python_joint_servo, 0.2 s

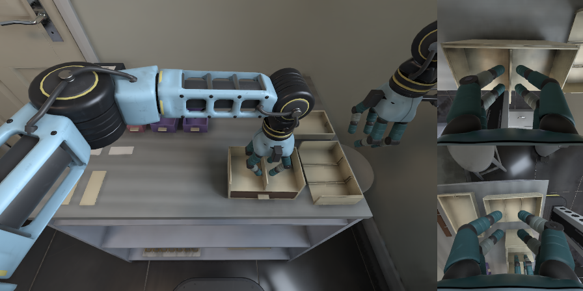R joints 82 73 -71 109 -88 101 38, 435 -338 167, 0 1 -100, -100 4 1, 24, tips 19 -20 131, 19 20 131, -19 20 131, -19 -20 131. L joints 92 -5 -96 79 -87 84 -6, 403 -118 90, 1 0 -100, -1 -100 0, 17, tips 19 17 131, 19 -16 131, -19 -17 131, -19 16 131. Torso joints 634. Base. Head 0 53. Camera 128 -2 536, 60 0 -80, 0 -100 0
right.servo_j([1.435, 1.274, -1.240, 1.908, -1.536, 1.771, 0.671])
right.gripper.move(0.024)
right.move_thumb(0.019, -0.020, 0.131)
right.move_index(0.019, 0.020, 0.131)
right.move_middle(-0.019, 0.020, 0.131)
right.move_ring(-0.019, -0.020, 0.131)
left.servo_j([1.611, -0.092, -1.679, 1.385, -1.520, 1.464, -0.109])
left.gripper.move(0.017)
left.move_thumb(0.019, 0.017, 0.131)
left.move_index(0.019, -0.016, 0.131)
left.move_middle(-0.019, -0.017, 0.131)
left.move_ring(-0.019, 0.016, 0.131)
torso.move(0.634)
base.move(0.000, 0.000, 0.000)
head.move(-0.001, 0.920)

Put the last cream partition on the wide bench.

right.move_thumb(0.019, -0.021, 0.131)
right.move_index(0.019, 0.021, 0.131)
right.move_middle(-0.019, 0.021, 0.131)
left.gripper.move(0.008)
left.move_thumb(0.019, 0.012, 0.131)
left.move_index(0.019, -0.011, 0.131)
left.move_middle(-0.019, -0.012, 0.131)
left.move_ring(-0.019, 0.011, 0.131)
